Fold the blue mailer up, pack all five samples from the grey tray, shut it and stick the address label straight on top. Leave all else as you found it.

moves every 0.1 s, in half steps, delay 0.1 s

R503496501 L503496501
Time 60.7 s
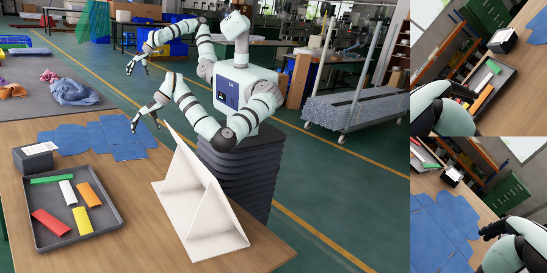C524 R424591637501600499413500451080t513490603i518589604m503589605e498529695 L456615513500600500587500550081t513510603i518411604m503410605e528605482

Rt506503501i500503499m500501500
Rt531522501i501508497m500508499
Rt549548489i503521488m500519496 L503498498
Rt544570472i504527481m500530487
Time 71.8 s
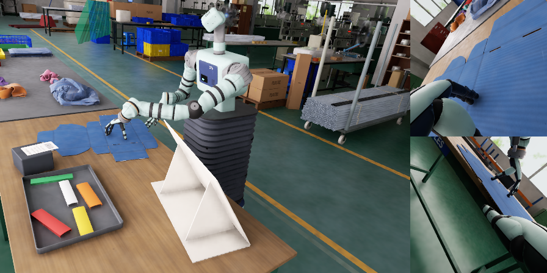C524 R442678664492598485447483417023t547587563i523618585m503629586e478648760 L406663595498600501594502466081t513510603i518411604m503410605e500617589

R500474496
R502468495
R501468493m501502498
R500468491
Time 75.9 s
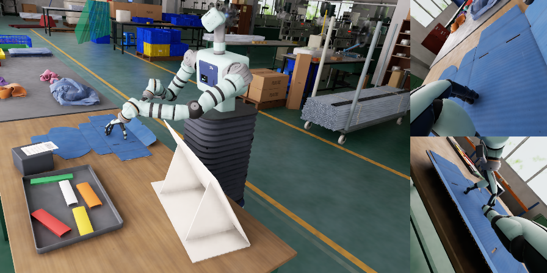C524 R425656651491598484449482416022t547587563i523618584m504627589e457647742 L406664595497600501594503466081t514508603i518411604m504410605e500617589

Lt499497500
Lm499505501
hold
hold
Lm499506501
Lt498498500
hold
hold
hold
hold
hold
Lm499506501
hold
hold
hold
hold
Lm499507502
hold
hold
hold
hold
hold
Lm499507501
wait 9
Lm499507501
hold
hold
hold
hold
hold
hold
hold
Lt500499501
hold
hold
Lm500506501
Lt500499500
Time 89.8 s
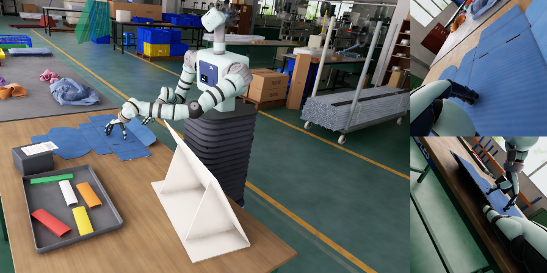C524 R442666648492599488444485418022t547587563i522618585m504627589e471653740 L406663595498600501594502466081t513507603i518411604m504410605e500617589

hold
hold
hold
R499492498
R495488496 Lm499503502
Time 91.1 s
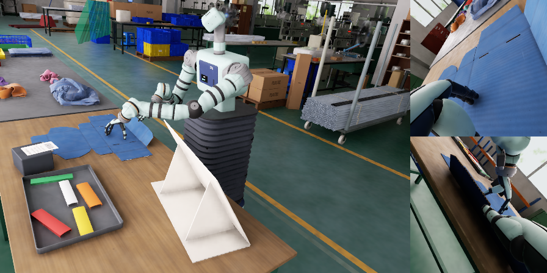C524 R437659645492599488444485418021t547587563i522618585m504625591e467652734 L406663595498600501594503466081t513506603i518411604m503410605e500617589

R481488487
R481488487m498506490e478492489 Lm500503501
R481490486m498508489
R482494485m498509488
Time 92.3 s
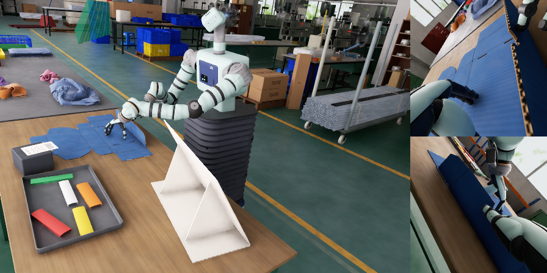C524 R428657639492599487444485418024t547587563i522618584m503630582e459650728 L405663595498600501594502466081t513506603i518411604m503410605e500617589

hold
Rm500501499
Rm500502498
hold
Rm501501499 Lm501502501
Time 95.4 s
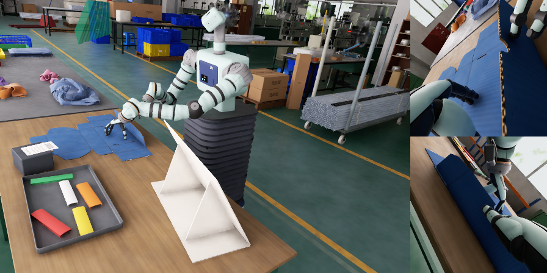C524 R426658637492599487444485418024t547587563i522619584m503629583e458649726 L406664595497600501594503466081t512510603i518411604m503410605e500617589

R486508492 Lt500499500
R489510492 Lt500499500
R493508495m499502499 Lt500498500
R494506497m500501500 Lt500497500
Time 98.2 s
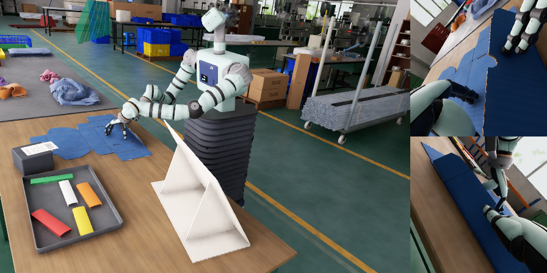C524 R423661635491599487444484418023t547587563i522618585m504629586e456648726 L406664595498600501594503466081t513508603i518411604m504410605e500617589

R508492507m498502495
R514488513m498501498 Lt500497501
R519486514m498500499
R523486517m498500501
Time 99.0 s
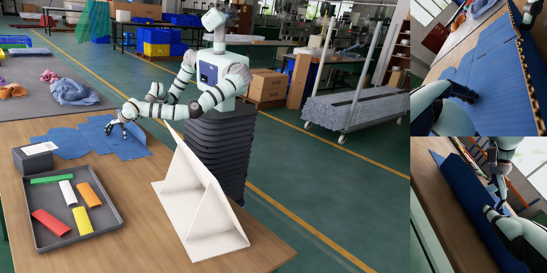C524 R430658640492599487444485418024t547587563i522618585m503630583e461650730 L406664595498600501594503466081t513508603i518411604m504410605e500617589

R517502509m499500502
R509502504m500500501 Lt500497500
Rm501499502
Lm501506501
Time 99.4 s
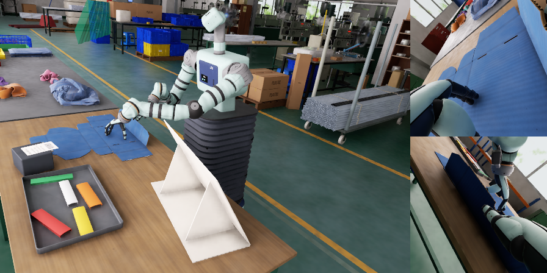C524 R433659642492599487444485418024t547587563i522618585m502630584e463651732 L406663595497600501594503466081t513508603i518411604m503410606e500617589

Rm501499501
Rm501500500
Ri500502497m501500500
hold
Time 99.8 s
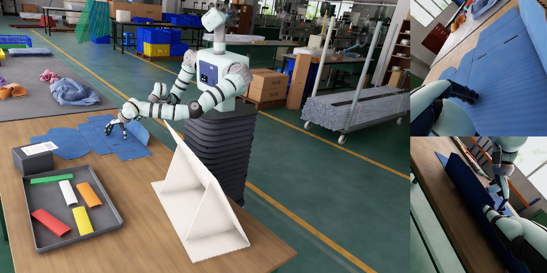C524 R433659642492599487444485418023t547587563i522618584m503628586e463651732 L406663595497600501594503466081t513508603i518411604m503410605e500617589

R500498500
hold
hold
R500498500m500501499
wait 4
Rm499501499
Lm501506500
hold
Rm499501498
Lm500504501
hold
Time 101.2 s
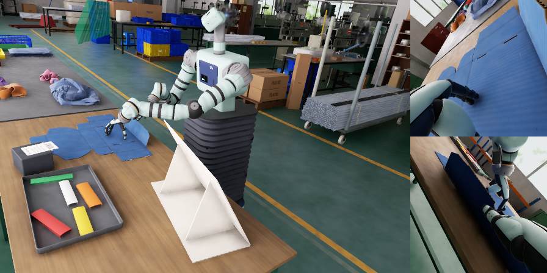C524 R433659642492599487444485418023t547587563i522618585m504628586e463651732 L406664595498600501594502466081t513508603i518411604m504412605e500617589

Rm499501499
hold
Lt501498501
Lm500503502
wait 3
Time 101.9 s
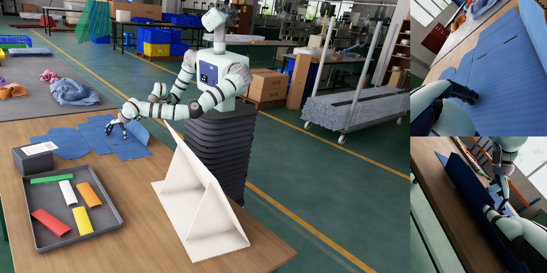C524 R433659642492599488444485418023t547587563i522618585m504629586e463651732 L406663595497600501594503466081t513507603i518411604m504412606e500617589

Lm500502501
hold
Lm500502500
Lm500501500
hold
Rm500502499
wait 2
Lm500500501
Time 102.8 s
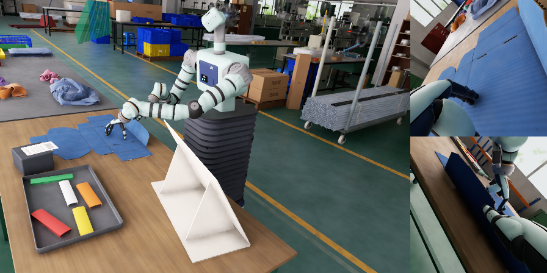C524 R433659642492599488444485418023t547587563i522618585m504629586e463651732 L406663595498600501594503466081t513507603i518411604m504411605e500617589

hold
hold
Lm499500500
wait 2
Rm499502498
Lm500499501
R504500503m499501498
R507500505m500499500
R511502508m500500499
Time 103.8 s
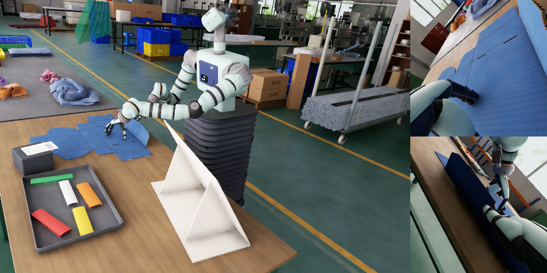C524 R433659643492599488444485418024t547587563i522618585m503630585e464651732 L406663595498600501594502466081t513507603i518411604m503411605e500617589

R514506508m501500500 Lt501499500
R514508508m500499500 Lm499499500
R511512508
R510510506 Lm499498500
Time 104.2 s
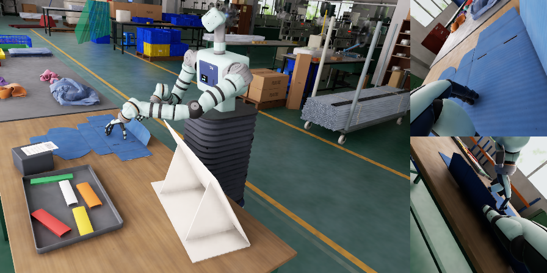C524 R436660644492599487444485418022t547587563i522618585m504627588e466652734 L406663595497600501594503466081t513507603i518411604m504411606e500617589

R506506503m500504495 Lt502499500
hold
R501500502
hold
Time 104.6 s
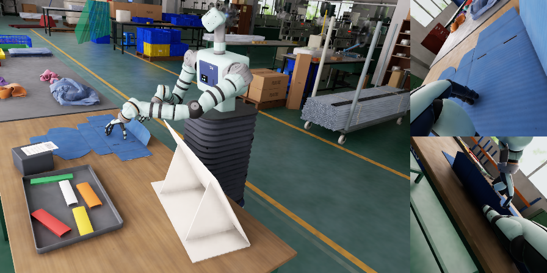C524 R437662645492599487444485418022t547587563i522618584m503626590e467652736 L406663595498600501594503466081t513506603i518411604m503411605e500617589

Lm499498500
Rm500499500
Rm500502497
Rm500499500
Rm500504495
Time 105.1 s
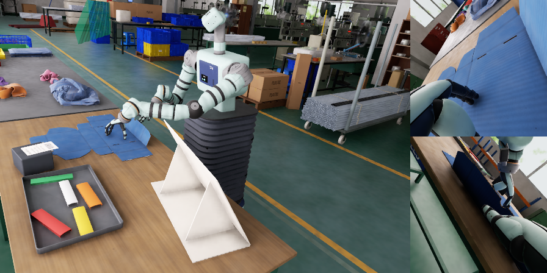C524 R437663645492599487444485418021t547587563i522618584m503624591e467652736 L406663595498600501594503466081t513507603i518411604m503411605e500617589

hold
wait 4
Lm499498499
hold
hold
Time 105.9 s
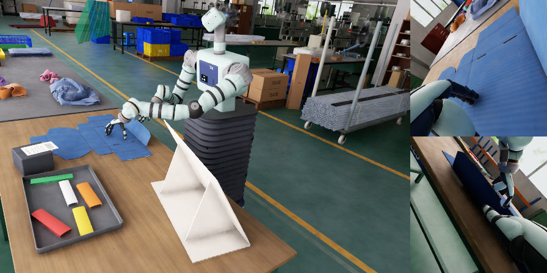C524 R437663645492599487444485418022t547587563i522618584m503626589e467652736 L406663595498600501594502466081t513507603i518411604m503410605e500617589

hold
R502498499
Lm500499501
hold
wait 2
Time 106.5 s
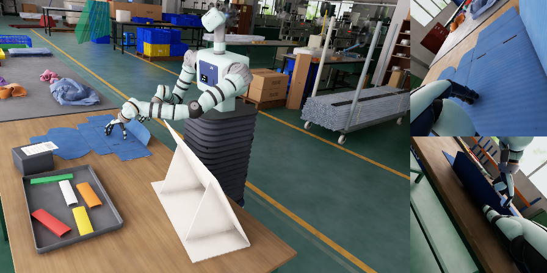C524 R437663645492599487444485418022t547587563i522618584m503626589e467652736 L406664595498600501594502466081t513507603i518411604m503410605e500617589

hold
hold
hold
Lm500500501
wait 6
Lm501500500
hold
hold
hold
Lm500501500
hold
hold
Lm500501501
Lt501498500
hold
hold
hold
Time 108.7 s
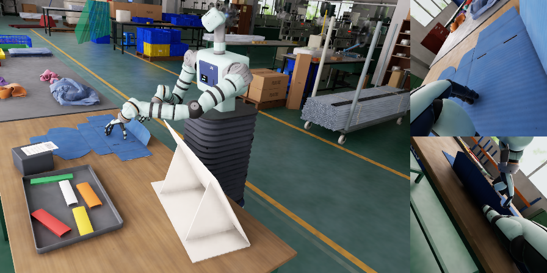C524 R438663645492599487444485418022t547587563i522618584m503626589e467652736 L406663595498600501594502466081t514507603i518411604m503409605e500617589

Lm500502501
hold
hold
hold
Lt500498501m500502501
hold
hold
Lm500502501
hold
hold
hold
hold
Lm501502500
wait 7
Lm500503501
hold
hold
hold
hold
hold
hold
Lm501503502
hold
hold
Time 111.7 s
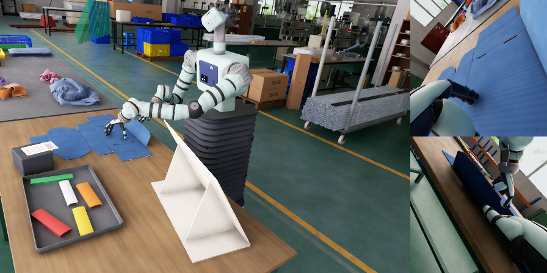C524 R437663645492599487444485418022t547587563i522618584m503626589e467652736 L406663595498600501594502466081t513507603i518411604m503410605e500617589

Lm501503501
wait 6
Lm500503500
Lt500498500
hold
hold
hold
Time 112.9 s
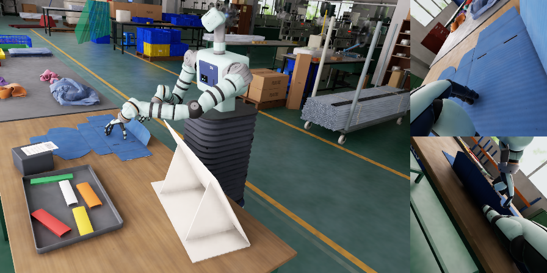C524 R437663645492599487444485418022t547587563i522618584m503626589e467652736 L406664595498600501594502466081t513507603i518411604m503410605e500617589

hold
hold
hold
hold
hold
hold
Lm501504501
hold
Lm501504502
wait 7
Lm500504500
hold
hold
hold
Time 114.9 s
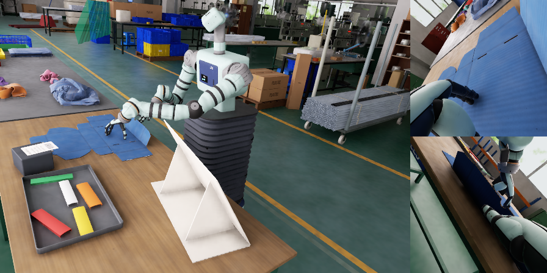C524 R437663645492599487444485418022t547587563i522618584m503626589e467652736 L406663595498600501594503466081t513507603i518411604m504410605e500617589

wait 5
Lm501504502
hold
hold
hold
R497488520500494500500 L503498501t499496502i500501500m500504501
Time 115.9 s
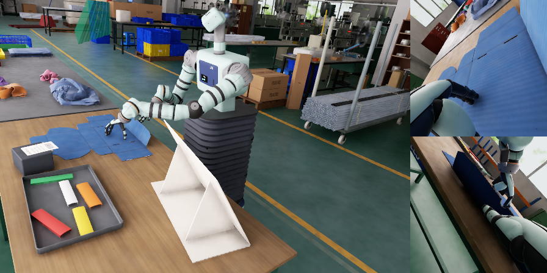C524 R437663645492599487444485418022t547587563i522618584m503626589e467652736 L406663595497600501594503466081t513507603i518411604m504410606e500617589

R494476542500488500500 L503488501t499488503i500505501m500506500
R490466560501482497500 L503476501t499490502i500505501m500505500
R487460571499480494500 L503464501t500494500i500507500m500503499
R480458559494490485500i501502497 L504460503i500506500m500504499
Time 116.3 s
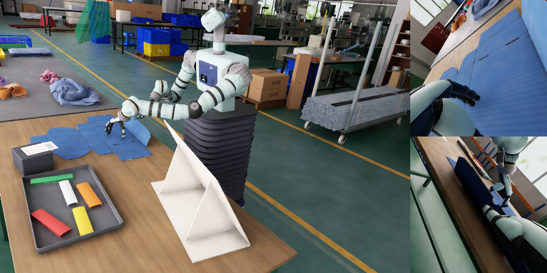C524 R435657655494599487453486413022t547587563i522618584m503626589e464649744 L406660595498600501594502466070t512498605i518416605m504415606e500617588

R471458539491502475500 L506462503500498500500t500499499i500505500
R468464525491510471500 L509464504500496500500t500497500i500506500m500505500
R468468516490514469500 L511466508502492499500t500495500i500506500m500506500
R470468512489514467500 L515468510502490499500t500495500i500505500
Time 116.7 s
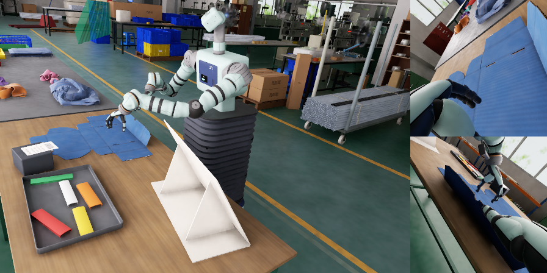C524 R429649663512597480448489415022t547587563i522618584m503626589e457642754 L407652596498600500595502468061t513496604i518423605m504420605e501615586

R471470514490514469500 L518470511500488500500t500496500i500506500m500505500
R474470515488514470500 L516470512500486500500t500496500i500506500m500505500
R474470515488514470500 L518472511499486498500t500496500i500506500m500505500
R473472513488514470500 L519474513501486497500t500496500i500505500m500505500
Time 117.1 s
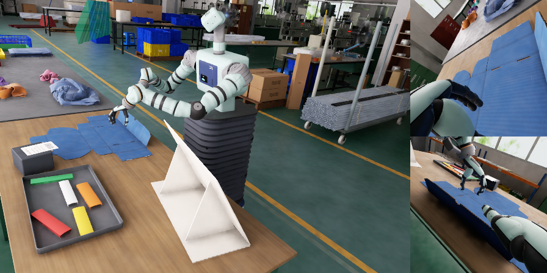C524 R423643666533589469438495422022t547587563i522618584m503626589e452638757 L410646598499600500598501478050t513491604i518430605m504426605e503616583

R474474515488514470500 L516476512502486499500t500496500i500505500m500505500
R474478519490512469500 L516476512500486500500t500496500i500505500m500505500
R473484525487510468500 L519476513499486498500i500505500m500505500
R471488530485508469500 L519476514501486497500t500496500i500505500m500505500
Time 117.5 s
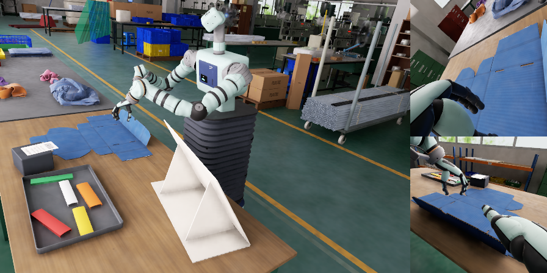C524 R417637670549576457430504428022t547587563i522618584m503626589e450635760 L413641601499600500599501489039t513486604i518436605m504432605e505616582

R471490535487506468500e502496508 L520478516502488499500t500496500i500505500m500505500
R472492536487506468500 L524484519500488500500t500496500i500505500m500505500
R474494535485506469500 L528490521500488500500t500496500i500505500m500505500
R474494535485506469500 L528496521500492500500t500496500i500505500m500505500
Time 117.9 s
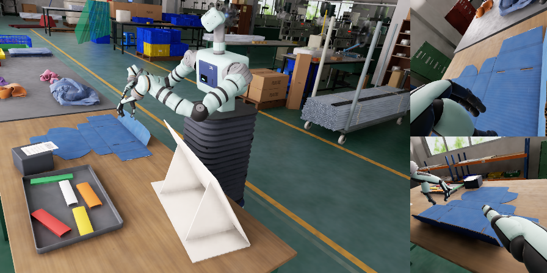C524 R410635677563556447429514431022t547587563i522618584m503626589e450633763 L417638605500600500600500499029t513482605i518442605m504438605e506617581

R473494534485506469500 L530500520500494500500t500496500i500505500m500505500
R475494533485506469500 L530500520502494499500t500496500i500505500m500505500
R474492535487506468500 L531502522502494499500t500495500i500505500m500505500
R474492535487506468500 L531502522499494498500i500505500m500505500
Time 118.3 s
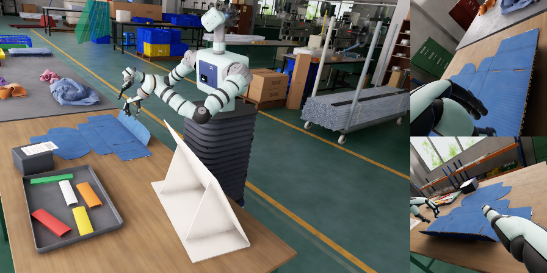C524 R404634685572533439431523432022t547587563i522618584m503626589e450632765 L423638610500600501600500505019t513478605i518448605m504444605e509620581

R478494531486506471500 L529502518499494498500t500495500i500505500m500505500
R483494523489506476500 L522502515t500495500i500505500m500505500
R490494515493504483500 L517500509500498500500t500495500i500505500m500505500
R497496506 L509498504500498500500t500495500i500505500m500505500
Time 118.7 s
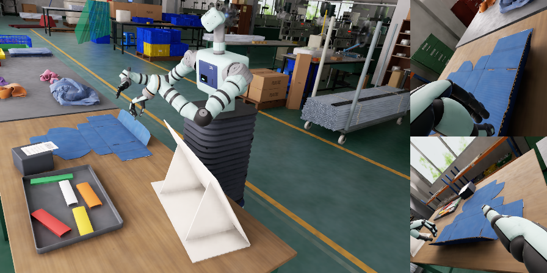C524 R399633691573512433433531432022t547587563i522618584m503626589e449630766 L428639614500600500600500508008t513472605i518454606m504450605e511622581

R501496502499500498500 L505498502t500495500m499505500
Lt500495500m499505500
Lt500495500m500505500
Lt500496499i500503499m500501500
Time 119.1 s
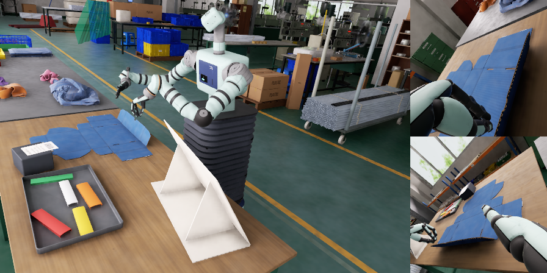C524 R398632692574510433434532432022t547587563i522618584m503626589e449630766 L429639614500600500600500509000t513467605i518457606m503456605e512623581

Lt501490496i499508497m501503498
R503498498 Lt501486495i499510496m500504498
R505496497 Lt502483493i499512495m500505497
Lm500504498
Li498511495
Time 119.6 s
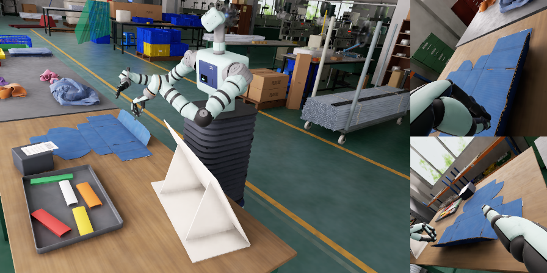C524 R399632691574510433434532432022t547587563i522618584m503626589e449630766 L429639614500600500600500509000t512463604i518458605m503459604e512623581

Lt502492497i496505498m501502500
Li497504498m501503499
Lm500503499
Lt503489495i499508496m500505497
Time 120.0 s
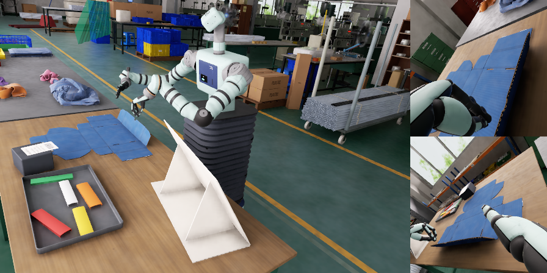C524 R399632691574510433434532432022t547587563i522618584m503626589e449630766 L429639614500600500600500509000t511461603i518460605m504458605e512623581

Lt504488495i498509496
hold
L504496500t504489495 B501499502
L505496502500502500500m501506497 B502497503
L506498503 B503496504
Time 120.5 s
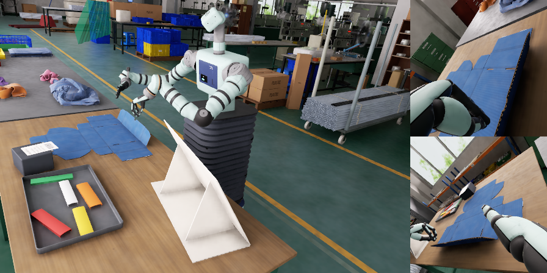C524 R399632691574510433434532432022t547587563i522618584m503626589e449630766 L429639614500600500600500509000t508460603i515461604m503456606e512623581

L506498506500502500500 B503496505
L507498505 B504495505
R504496500 L512496505501502502500 B505495506
L512498505500504500500 B505494508
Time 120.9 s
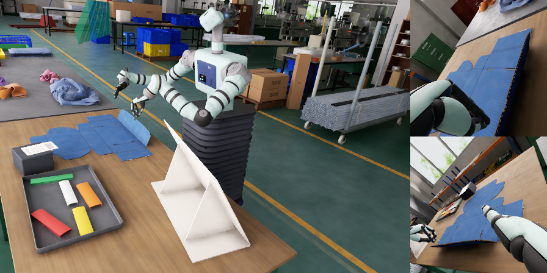C524 R396632690575510434435532431022t547587563i522618584m503626589e445630766 L429639614500600500600500509000t508460602i515462604m503456606e511623581

L511498508500504500500 B506493509
L512496509500504500500 B507492509
L512496509500504500500 B507491510
L512498509500504500500 B507491511
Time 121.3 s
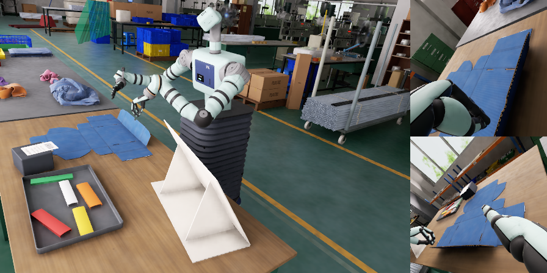C524 R392632687576510436437532429022t547587563i522618584m503626589e440630764 L429639614500600500600500509000t508460602i515462604m503456606e511624581

L515496510500506500500 B508491512
L518496511500506500500 B509490512
L518498511502504499500 B509489513
L516498512502506499500 B509488514
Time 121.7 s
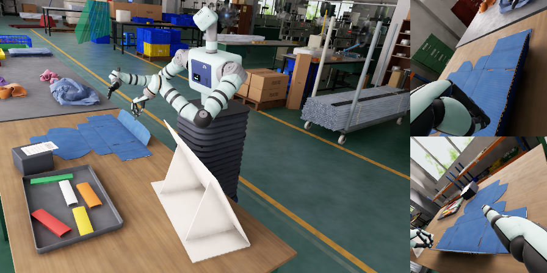C524 R387632684579510439439532427022t547587563i522618584m503626589e431630762 L429639614500600500600500508000t508460602i515462604m503456606e511624582

L517498514500506500500 B510488514
L519498513500506500500 B510488514
L518498511500506500500 B510488514
L519496513500506500500 B510488515
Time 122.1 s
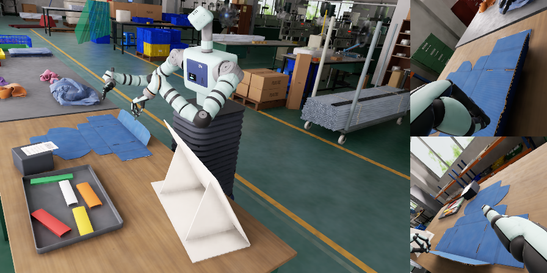C524 R380632679581510442443532424022t547587563i522618584m503626589e422630760 L429639615500600500600500508000t508460602i515462604m503456606e511625582

L519496514500506500500 B511487515
L519498514500506500500 B511487515
L517498514500506500500 B511487516
L519496513500506500500 B511487516
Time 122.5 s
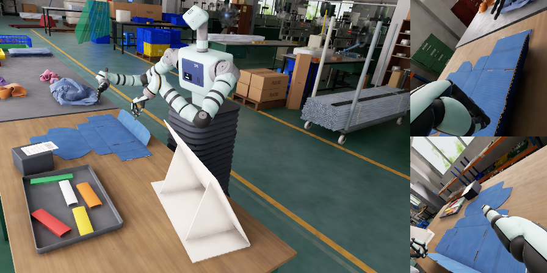C524 R374632674584510446446532422022t547587563i522618584m503626589e411630756 L429639615500600500600500508000t508460602i515462604m503456606e510626583

L520496512500506500500 B511488515
L520498512500506500500 B510488515
L519498513502506499500 B510488515
L518496515502506499500 B510488515
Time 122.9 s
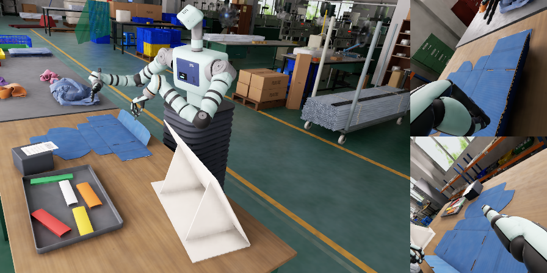C524 R367632668586510450450532419022t547587563i522618584m503626589e401630752 L429639615500600500600500509000t508460602i515462604m503456606e510627583

L517496514500506500500 B510488514
L517498514500506500500 B510488514
L518498511500506500500 B509489513
L517498509500506500500 B509489513
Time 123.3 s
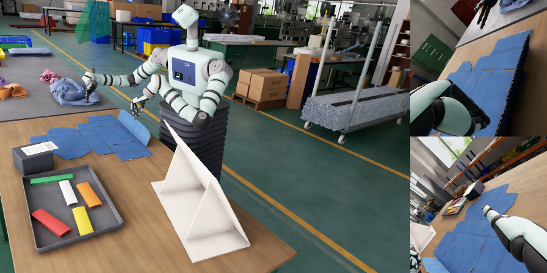C524 R362632663588510454454532417022t547587563i522618584m503626589e391630748 L428639615500600500600500509000t508460602i515462604m503456606e510627584

L518496511500506500500e505508504 B509490512
L516496512e505508504 B508491511
L512498509500504500500 B507491511
L512498509 B507491510
